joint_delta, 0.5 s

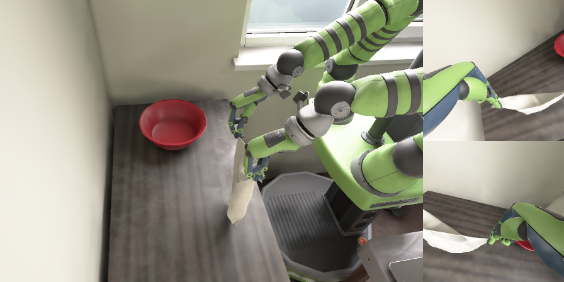R joints -91 47 -70 114 29 19 25, 549 69 1044, 7 26 -96, 98 -21 2, 0, tips 16 42 145, 15 52 145, 6 34 69. L joints 10 2 17 110 -38 37 24, 576 287 1130, 0 3 -100, -100 0 0, 0, tips 17 -30 146, 15 -44 145, 7 -37 70. Torso joints 433. Camera 802 678 1703, -18 -66 -73, -98 18 7

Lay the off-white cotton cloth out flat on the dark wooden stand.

R461514455424406637452501t500516497i503481492m501500498 L523463476564541445455500t500482498i504518491m500500498
